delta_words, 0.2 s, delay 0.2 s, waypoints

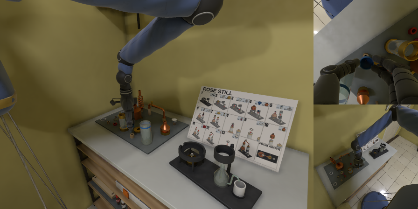R -169 439 791, -1 100 3, -16 -3 99, 31, tips 0 -27 177, 15 27 178, -15 26 179. Base. Camera 535, -2 38 92, 100 5 0

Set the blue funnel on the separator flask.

R right 3 up 59 near 27 tipaway 0 close 14t500504499i500496499m500497499 B501499500
